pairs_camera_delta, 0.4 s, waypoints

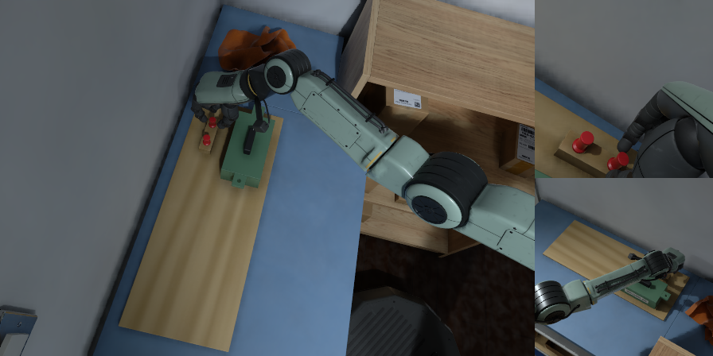R -129 -137 892, -20 37 91, -94 -35 -6, 12, tips 19 34 148, 21 78 150, 8 52 90, -13 48 79. Camera 1684, 14 -39 -91

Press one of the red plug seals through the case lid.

grip=-11 thumb thumb_x=+0 thumb_y=+7 thumb_z=+0 index index_x=+1 index_y=-11 index_z=+0 middle middle_x=+0 middle_y=+0 middle_z=-1 ring ring_x=+0 ring_y=+0 ring_z=+0
